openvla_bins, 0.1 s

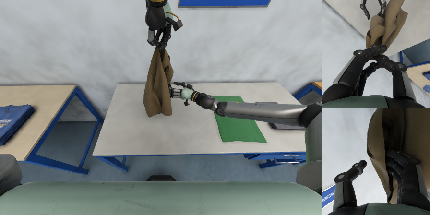R 72 -136 681, -75 -46 48, -66 59 -46, 46, tips 0 -33 145, 23 31 147, 0 31 147, -23 31 147. L -8 -268 455, 2 31 95, -75 64 -19, 0, tips 0 2 139, 23 14 139, 0 -10 150, -23 14 139. Base. Head 0 52. Camera 1578, 0 -61 -79

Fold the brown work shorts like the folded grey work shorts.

126 127 129 128 128 128 80 128 131 128 128 126 128 128 126 128 128 126 128 128 128 128 128 128 128 0 128 128 128 128 128 128 128 128 128 128 128 128 128 128 128 128 128
